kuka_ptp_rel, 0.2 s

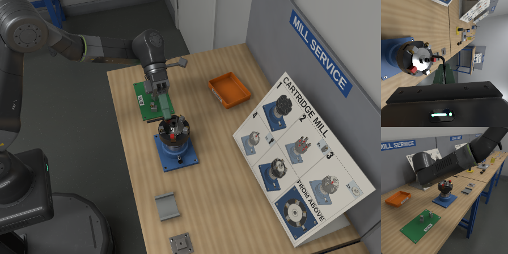R joints -16 42 80 -55 88 36, 601 -71 201, -3 -86 -50, -2 -50 86, 5. Torso joints 424. Camera 462 -712 1025, 19 56 -80, 95 -32 0

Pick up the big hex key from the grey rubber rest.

PTP_REL {A1 -0.59, A2 -0.47, A3 1.13, A4 0.29, A5 0.03, A6 0.83}
GRIP(0.1)
